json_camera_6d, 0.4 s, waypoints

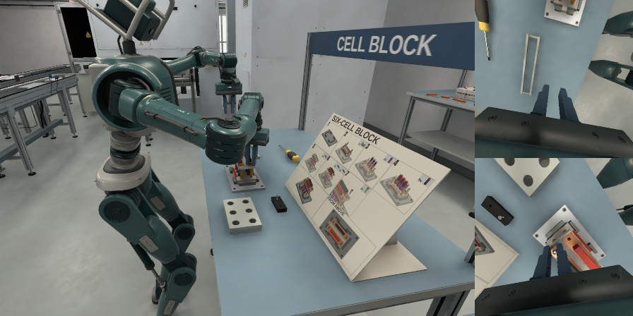R 48 13 901, 0 91 41, -94 -13 30, 12. L -37 -210 1137, 1 91 42, -98 8 -16, 20. Base. Camera 484, -1 -91 -42
{"right": {"position": [0.048, 0.013, 0.901], "rotation": [-0.331, 0.392, -0.858, -0.944, -0.134, 0.303], "gripper": 0.012}, "left": {"position": [-0.037, -0.210, 1.137], "rotation": [0.184, 0.408, -0.894, -0.983, 0.082, -0.165], "gripper": 0.020}, "base": [0.000, 0.000, 0.000]}

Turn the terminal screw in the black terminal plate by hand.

{"right": {"position": [0.052, 0.013, 0.901], "rotation": [0.573, 0.335, -0.748, -0.819, 0.242, -0.520], "gripper": 0.012}, "left": {"position": [-0.038, -0.210, 1.137], "rotation": [0.175, 0.409, -0.896, -0.985, 0.078, -0.157], "gripper": 0.020}, "base": [0.000, 0.000, 0.000]}
